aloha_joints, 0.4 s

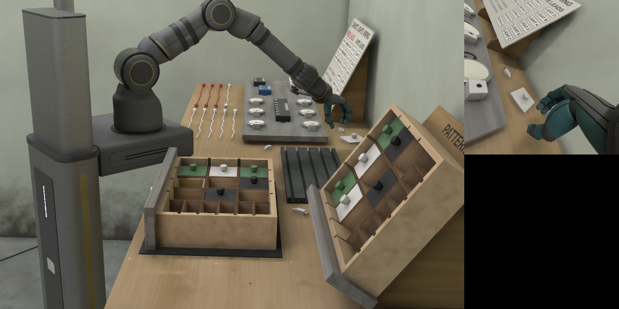R joints 15 51 -9 80 93 14 -96, 652 -183 80, 21 -3 -98, 97 -15 21, 30, tips 12 18 104, 17 60 105, 4 61 105. Torso joints 579. Base. Camera -740 -1425 593, 59 74 -32, 79 -62 1
[0.264, 0.896, -0.155, 1.397, 1.626, 0.242, -1.672, 0.37, 0.012, 0.018, 0.104, 0.017, 0.060, 0.105, 0.004, 0.061, 0.105, 0.579, 0.000, 0.000, 0.000]

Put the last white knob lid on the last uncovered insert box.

[0.079, 1.304, -0.522, 0.770, 1.185, 0.358, -0.776, 0.37, 0.012, 0.018, 0.104, 0.017, 0.060, 0.105, 0.004, 0.061, 0.105, 0.579, 0.000, 0.000, 0.000]
